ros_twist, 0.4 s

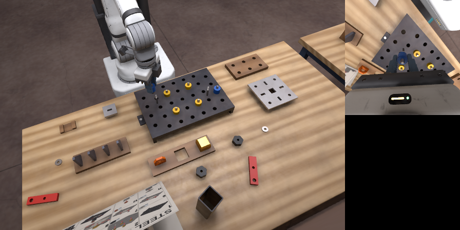R 381 25 930, 0 1 -100, -73 68 1, 27. Base. Camera 909 -76 1522, -53 17 -83, 38 92 -5

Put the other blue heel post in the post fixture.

twist: {linear: {x: 0.003, y: -0.066, z: -0.125}, angular: {x: 0.01, y: 0.00, z: -0.06}}
gripper: {position: 0.000}
cmd_vel: {linear: {x: 0.000, y: 0.000}, angular: {z: 0.000}}
